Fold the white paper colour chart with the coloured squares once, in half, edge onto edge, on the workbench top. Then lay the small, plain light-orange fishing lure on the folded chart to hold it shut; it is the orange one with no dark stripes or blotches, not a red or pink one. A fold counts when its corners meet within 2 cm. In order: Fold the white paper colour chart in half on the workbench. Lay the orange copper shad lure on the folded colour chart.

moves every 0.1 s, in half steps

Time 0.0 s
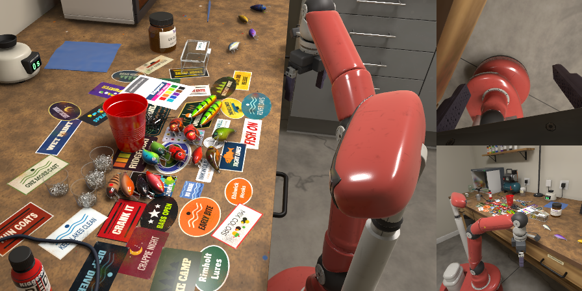C539 R561653499500600500581500558110e575630420

R501498499
R516494496
R536488494
R548474493504500502500
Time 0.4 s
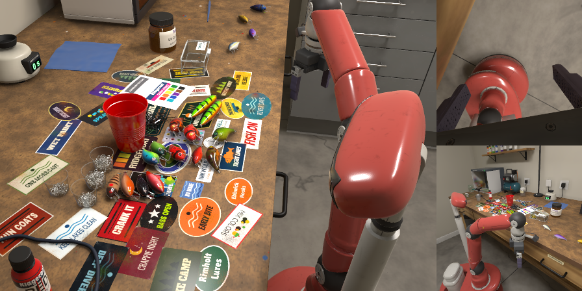C539 R565651498500600500581500558110e575629420

R547460494510500502500
R533454497513500502500
R514456500514500500500
R504468502510500499500
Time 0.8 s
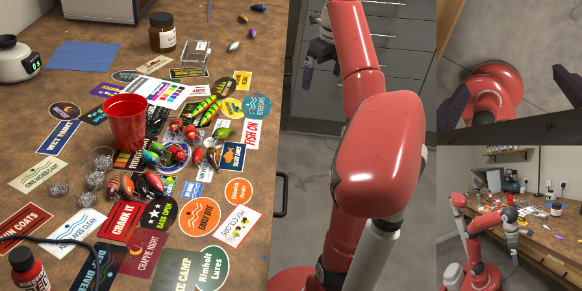C539 R571642498499600510581495558110e577629418

hold
hold
hold
R501494499
R501482499e501482499
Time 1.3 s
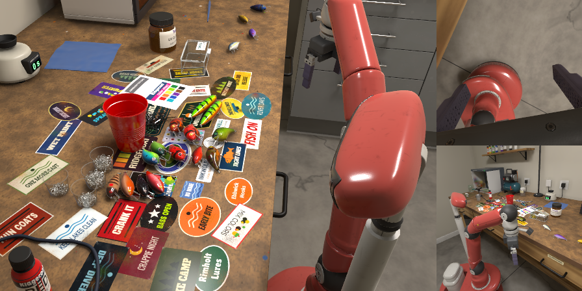C539 R571641498500599510581494558110e577629419

R503466500e500464497
R503454500e499454499
R500446500e500456506
R501446499e500458506
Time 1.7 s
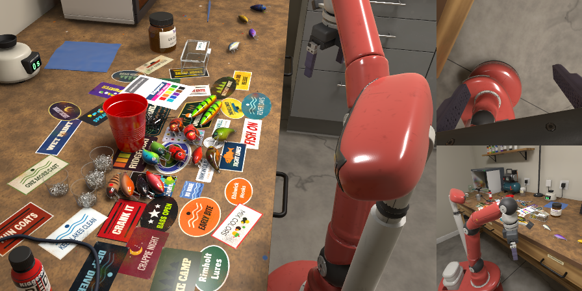C539 R571631498499599510581494558110e576621419

R501452499e499458501
R499456499e500458500
R501456499e501458499
R504460499e502458496
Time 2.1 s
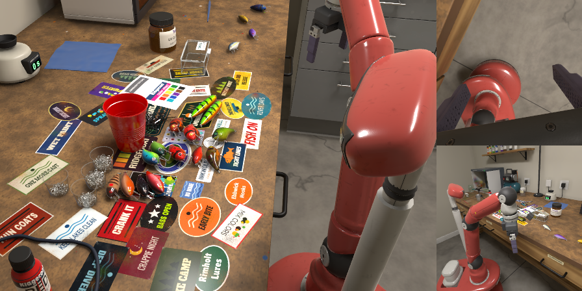C539 R571621498500599510581494558110e576611420

R501472499e502456487
hold
R501496499
hold
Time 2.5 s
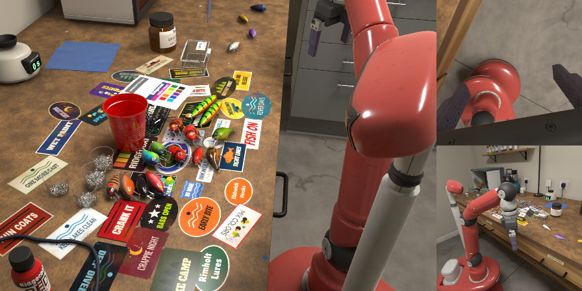C539 R571618498500599510581495558110e577606418

hold
hold
R475498488503496503500
R446496477503492506500
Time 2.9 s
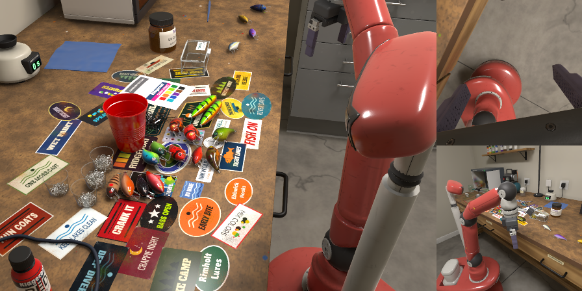C539 R567618496498599511580495560110e577606417

R420494465503488506500
R406496459503484506500
R397494454504484507500
R391494454504484507500
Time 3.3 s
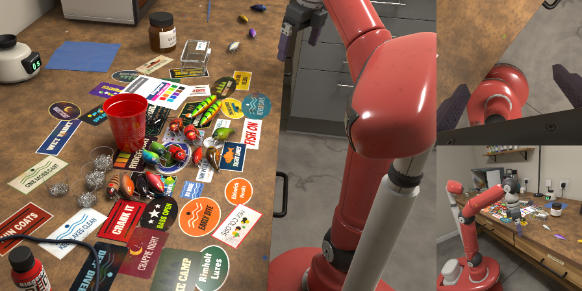C539 R546617488492599513573497568110e576605411

R390494453503482509500
R390494453504482510500
R391494454504482510500
R393494453503482509500
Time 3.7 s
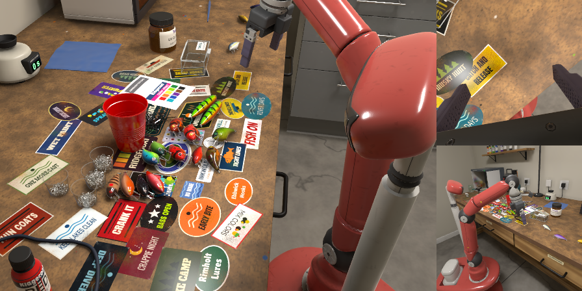C539 R522616478485598514564499577110e574605409

R391496454503482509500
R391494454504482510500
R391494454504482510500
R393494453503482509500
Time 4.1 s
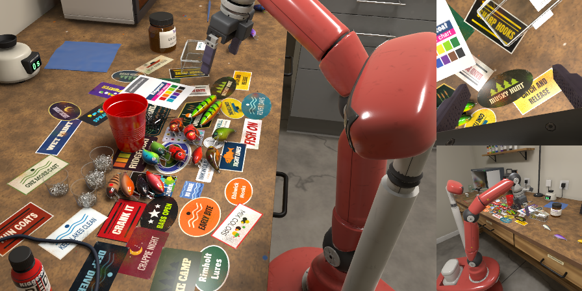C539 R497615468477596514553500585110e569606413

R391494454503482509500
R391494454504482510500
R401494456504484510500
R412494459504486507500
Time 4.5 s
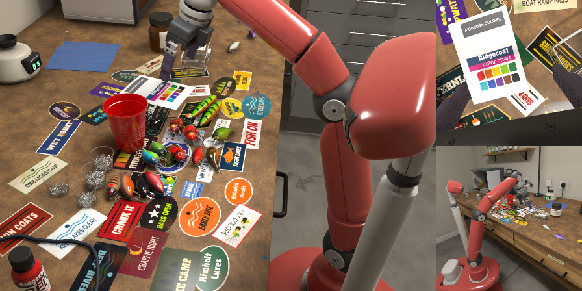C539 R475614459470594514542500591110e558608419

R430494470503488506500
R450496479501492504500
R478496488501496504500
hold
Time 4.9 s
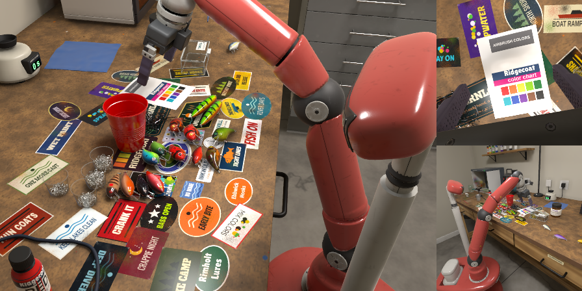C539 R465614455467594513537500593110e550611422

R504498499
hold
R501502501499500499500
R498518504499500496500
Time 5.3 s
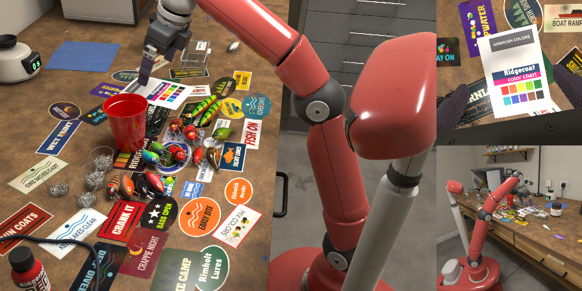C539 R465614455468594513537500593110e550611422

R495538510496500493500
R494542511495500491500
R494538511496500493500
R497530506499500496500
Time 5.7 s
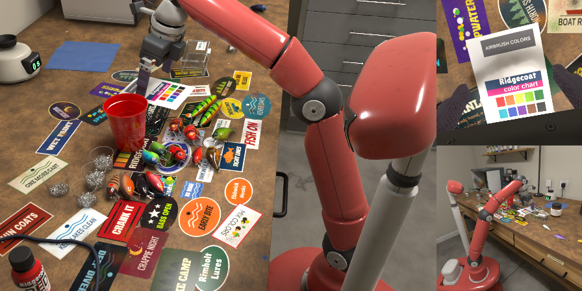C539 R463623457473596510537501593110e549612423

R503522500
R504514499
R503512500
R503510500
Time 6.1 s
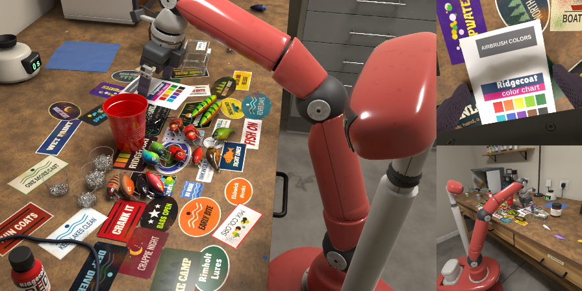C539 R463627457473596510537500593110e551611423

R503506500
R503504500
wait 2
R503504500499500499460
R503504500499500499460
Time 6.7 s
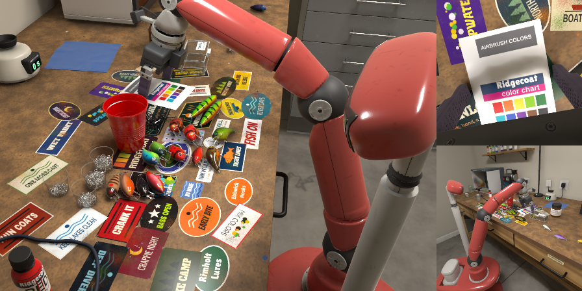C539 R463627457473596511537500593109e551611422

R503504500499500499460
R501504499500500500490
R501504499500500500490
R500504500500500500490
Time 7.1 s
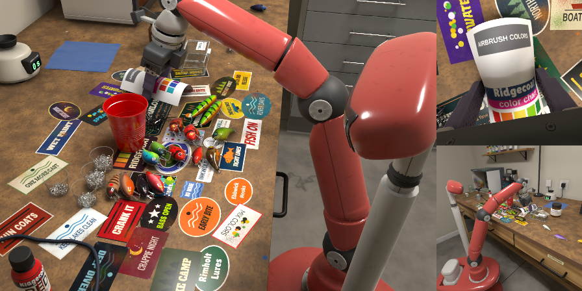C539 R463627457473596511537500593069e551611422

R500504500500500500490
R500504500500500500490
R500504500500500500490
R500504500500500500490
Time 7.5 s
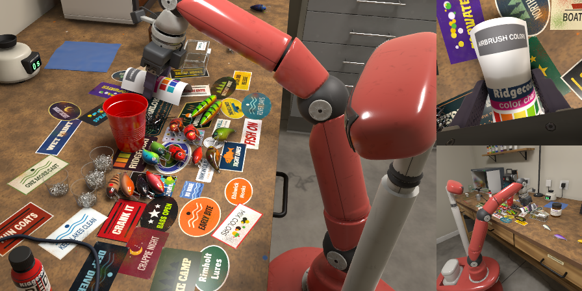C539 R463627457473596511537500593059e551611422

R501504501500500500490
R501504501500500500490
R501504501500500500490
R501504501500500500490
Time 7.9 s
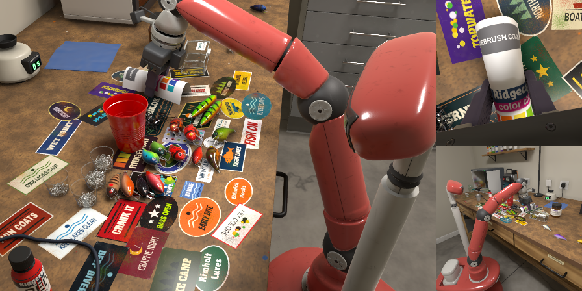C539 R463627457473596510537500593041e551611422

R503504503500500500490
R500504500500500500490
R500504500500500500490
R500504500500500500490
